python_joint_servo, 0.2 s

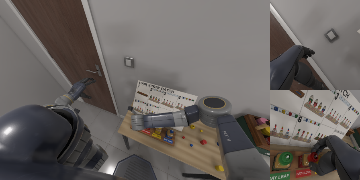R joints -11 76 -114 91 49 -95 140, 378 45 107, 0 0 -100, 88 -47 1, 24, tips 14 27 124, 24 66 125, 6 66 125, -10 43 56, -22 42 51. L joints 94 6 -18 114 78 -81 -58, 365 454 292, 71 1 -71, -71 -1 -71, 96, tips 15 12 123, 21 -106 124, 4 -106 125, -13 -107 122, -28 -104 102. Torso joints 732. Base. Camera 105 33 731, 62 26 -74, 39 -92 0
right.servo_j([-0.184, 1.328, -1.995, 1.589, 0.859, -1.658, 2.446])
right.gripper.move(0.024)
right.move_thumb(0.014, 0.027, 0.124)
right.move_index(0.024, 0.066, 0.125)
right.move_middle(0.006, 0.066, 0.125)
right.move_ring(-0.010, 0.043, 0.056)
right.move_little(-0.022, 0.042, 0.051)
left.servo_j([1.648, 0.108, -0.313, 1.992, 1.356, -1.413, -1.010])
left.gripper.move(0.096)
left.move_thumb(0.015, 0.012, 0.123)
left.move_index(0.021, -0.106, 0.124)
left.move_middle(0.004, -0.106, 0.125)
left.move_ring(-0.013, -0.107, 0.122)
left.move_little(-0.028, -0.104, 0.102)
torso.move(0.732)
base.move(0.000, 0.000, 0.000)

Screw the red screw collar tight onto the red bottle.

right.servo_j([-0.083, 1.404, -2.123, 1.742, 0.699, -1.429, 2.250])
right.gripper.move(0.029)
right.move_thumb(0.014, 0.024, 0.124)
right.move_index(0.024, 0.069, 0.125)
right.move_middle(0.006, 0.070, 0.125)
right.move_ring(-0.011, 0.043, 0.055)
left.servo_j([1.647, 0.108, -0.314, 1.995, 1.355, -1.413, -1.008])
